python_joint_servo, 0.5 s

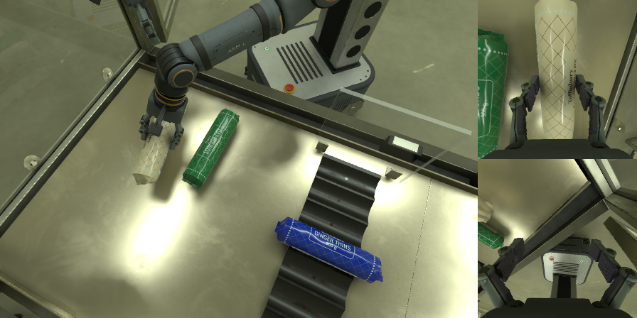R joints 60 -22 13 -3 -79 20, 580 42 166, -11 11 -99, -1 -99 -11, 106. L joints 29 11 51 10 -56 -126, 647 331 88, 42 4 -91, 80 -49 34, 62. Torso joints 514. Camera 566 730 698, -13 -41 -90, -94 34 -1
right.servo_j([1.053, -0.387, 0.220, -0.050, -1.374, 0.357])
right.gripper.move(0.106)
left.servo_j([0.512, 0.198, 0.895, 0.183, -0.983, -2.203])
left.gripper.move(0.062)
torso.move(0.514)

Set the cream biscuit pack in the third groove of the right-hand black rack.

right.servo_j([1.038, -0.388, 0.246, -0.056, -1.385, 0.356])
left.servo_j([0.503, 0.200, 0.938, 0.182, -1.015, -2.196])
left.gripper.move(0.050)
